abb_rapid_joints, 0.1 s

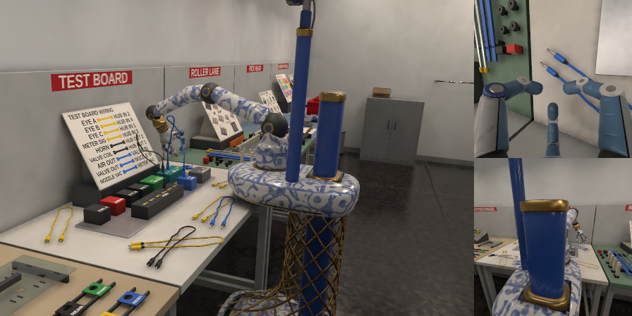R joints 14 66 13 53 -41 81 -50, 604 -200 82, -29 -44 -85, 47 71 -53, 36, tips 0 -26 133, 23 13 133, -22 13 133. Torso joints 587. Base. Camera -353 1637 597, 32 -92 -25, -94 -34 5
MoveAbsJ [13.7,65.8,12.8,52.9,-40.6,81.3,-50.1], vmax, fine, tool0;
g_MoveTo 35.6;
Set_thumb [0.0,-26.1,132.7];
Set_index [22.5,12.5,132.6];
Set_middle [-22.2,12.6,132.7];
Set_torso [587.2];
Set_base [0.0,0.0,0.0];

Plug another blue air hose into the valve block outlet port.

MoveAbsJ [13.9,65.8,12.8,53.2,-40.7,80.9,-50.0], vmax, fine, tool0;
g_MoveTo 32.7;
Set_thumb [0.0,-24.1,132.7];
Set_index [19.5,11.5,132.6];
Set_middle [-19.2,11.6,132.7];
Set_base [0.1,-0.1,0.0];
